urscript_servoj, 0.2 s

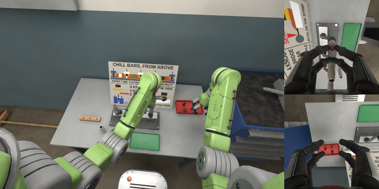R joints 12 -23 82 54 119 149 16, 463 -281 1041, 0 0 -100, -1 100 0, 39, tips 18 -27 146, 18 28 146, -18 28 147, -18 -27 146. L joints -26 9 25 82 112 157 138, 478 2 981, 0 0 -100, -100 0 0, 8, tips 19 13 146, 18 -11 144, -18 -5 143, -18 6 143. Torso joints 830. Base. Head 5 55. Camera 105 5 1666, 57 5 -82, 9 -100 0
servoj([0.2147, -0.4067, 1.4383, 0.9448, 2.0722, 2.6070, 0.2805]) # right
rq_move(176) # right
set_thumb([0.018, -0.027, 0.146]) # right
set_index([0.018, 0.028, 0.146]) # right
set_middle([-0.018, 0.028, 0.147]) # right
set_ring([-0.018, -0.027, 0.146]) # right
servoj([-0.4603, 0.1627, 0.4377, 1.4251, 1.9546, 2.7374, 2.4156]) # left
rq_move(238) # left
set_thumb([0.019, 0.013, 0.146]) # left
set_index([0.018, -0.011, 0.144]) # left
set_middle([-0.018, -0.005, 0.143]) # left
set_ring([-0.018, 0.006, 0.143]) # left
set_torso([0.830])
set_base([0.000, 0.000, 0.0000])
set_head([0.0858, 0.9589])

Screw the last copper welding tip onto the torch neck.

servoj([0.2146, -0.4052, 1.4373, 0.9438, 2.0724, 2.6067, 0.2808]) # right
set_thumb([0.018, -0.026, 0.146]) # right
set_ring([-0.018, -0.028, 0.146]) # right
servoj([-0.4576, 0.1646, 0.4591, 1.3926, 1.9770, 2.7116, 2.2642]) # left
rq_move(255) # left
set_thumb([0.019, -0.001, 0.139]) # left
set_index([0.018, 0.006, 0.137]) # left
set_middle([-0.018, 0.007, 0.137]) # left
set_ring([-0.018, -0.005, 0.137]) # left
set_base([0.000, 0.000, 0.0001])
set_head([0.0869, 0.9589])
